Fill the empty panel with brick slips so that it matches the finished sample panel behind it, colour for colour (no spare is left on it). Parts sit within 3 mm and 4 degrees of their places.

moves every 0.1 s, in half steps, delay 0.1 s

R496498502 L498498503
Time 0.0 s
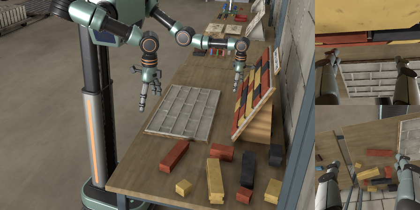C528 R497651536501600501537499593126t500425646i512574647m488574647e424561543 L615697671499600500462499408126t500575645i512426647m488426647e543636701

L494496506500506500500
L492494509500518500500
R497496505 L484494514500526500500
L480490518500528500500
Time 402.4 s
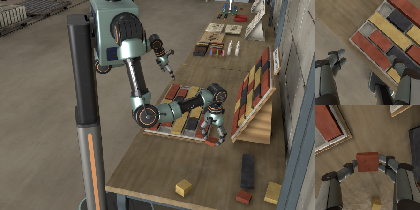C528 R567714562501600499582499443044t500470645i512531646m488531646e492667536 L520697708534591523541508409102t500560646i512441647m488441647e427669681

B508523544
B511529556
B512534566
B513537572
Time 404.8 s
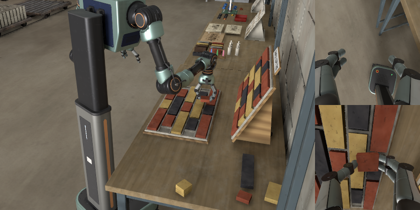C528 R572714666501600499599499488043t500470645i512531646m488531646e518667607 L461697770519591536579507440102t500560646i512441647m488441647e391669703

R508496568500506500500
R512498587500508500500
R516500601501508498500
R514500607501508498500
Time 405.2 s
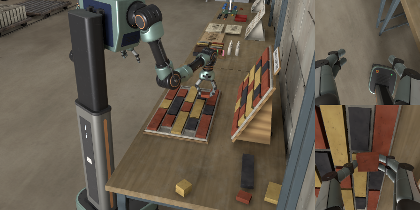C528 R574714682500600499598500483043t500470645i512531646m488530646e518667624 L461697771519591536579507440102t500560646i512441647m488441647e391669703

R513498609501506498500
R512496611500506500500
R511498605501506498500
R508506587501508498500
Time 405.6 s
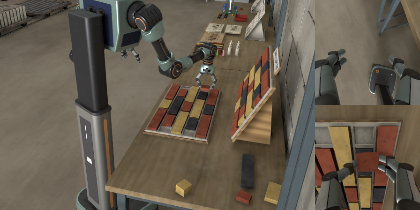C528 R577714702500600499598500479043t500470645i512531646m488530646e521662646 L461697771519591536579507440102t500560646i512441647m488441647e391669703

R506516562501506498500
R505524534501504498500
R502528513
R498520499
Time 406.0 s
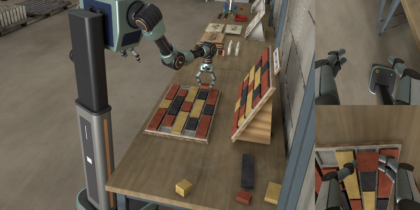C528 R579719717501600499597499474043t500470645i512531646m488530646e525654658 L461697771519591536579507440102t500560646i512441647m488441647e391669703

hold
hold
hold
hold
hold
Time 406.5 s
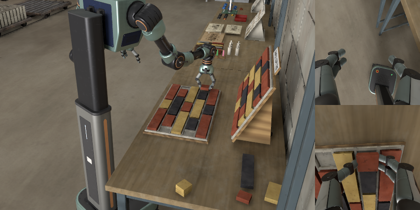C528 R578721717501600499597499474043t500470645i512531646m488530646e525654658 L461697771519591536579507440102t500560646i512441647m488441647e391669703

R500498496
hold
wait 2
R498498499
R497500501
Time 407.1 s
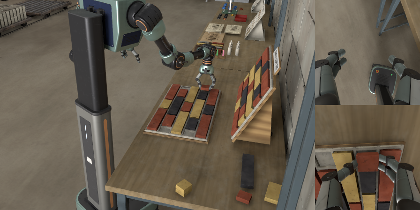C528 R579721717501600499597499474043t500470645i512531646m488530646e525654658 L461697771519591536579507440102t500560646i512441647m488441647e391669703

R496502500500498500500
R497502498
hold
hold
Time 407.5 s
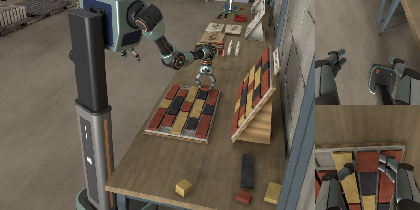C528 R578722717501600499597499475043t500470645i512531646m488530646e525654658 L461697771519591536579507440102t500560646i512441647m488441647e391669703

hold
Rt500514496i500488497m500488497
Rt500499500i500499500m500499500
Rt500499500i500501500m500501500
Rt500498500i500503500m500503500
Rt500498500i500504500m500504500
Rt500493500i500507500m500507500
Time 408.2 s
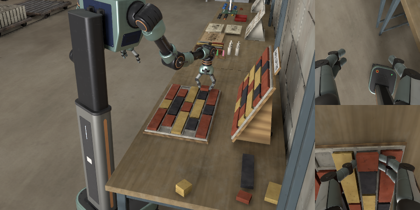C528 R578722717501600499597499475049t500467645i512533646m488533646e525654658 L461697771519591536579507440102t500560646i512441647m488441647e391669703

Rt500493500
R498500499i500504500
hold
hold
